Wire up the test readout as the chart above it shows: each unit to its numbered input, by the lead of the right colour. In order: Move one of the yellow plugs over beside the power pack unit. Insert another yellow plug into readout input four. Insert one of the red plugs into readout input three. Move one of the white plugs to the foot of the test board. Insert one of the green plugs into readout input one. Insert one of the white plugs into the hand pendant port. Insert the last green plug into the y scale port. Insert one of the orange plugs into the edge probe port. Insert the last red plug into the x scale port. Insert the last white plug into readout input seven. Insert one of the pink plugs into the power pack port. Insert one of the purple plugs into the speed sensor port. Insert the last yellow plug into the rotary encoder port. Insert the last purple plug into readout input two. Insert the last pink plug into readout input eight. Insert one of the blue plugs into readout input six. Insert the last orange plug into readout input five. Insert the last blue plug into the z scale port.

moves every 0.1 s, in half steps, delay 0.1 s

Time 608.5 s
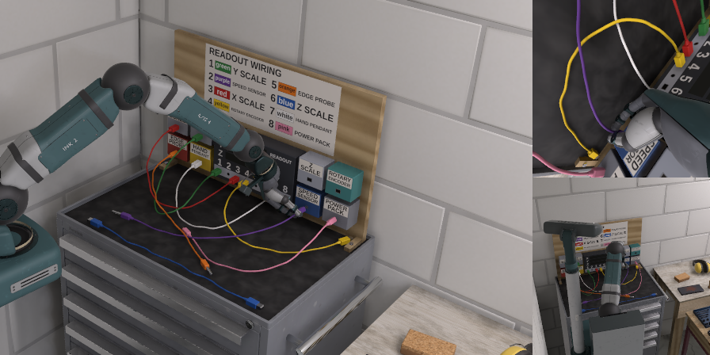C529 R539767687579557477478561576000t515531626i521545619m505540564e441670644

Rt500511498
Rt500512498
hold
hold
R508496513
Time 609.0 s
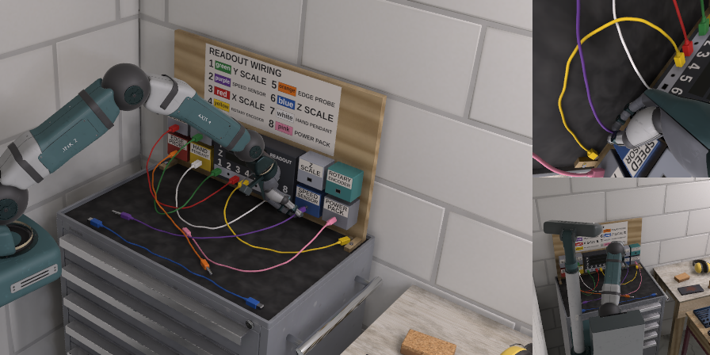C529 R539767687579557477478561576000t515531626i521546619m505540564e441670644

hold
R508496513
R510496513
R510496515
R510496513500500498500
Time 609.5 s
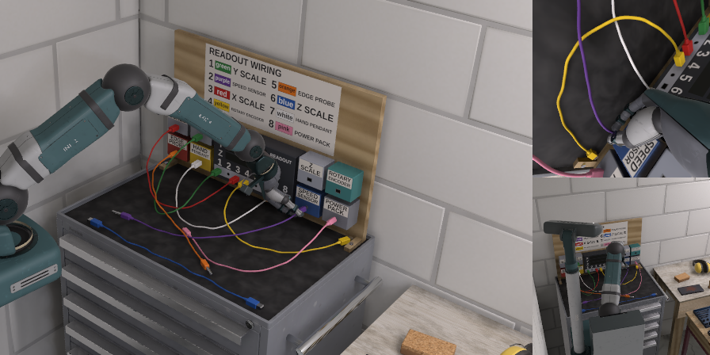C529 R539767688579557477478561576000t515531626i521545619m505540564e441671644

hold
hold
hold
R507496509
R507496511
R509496511
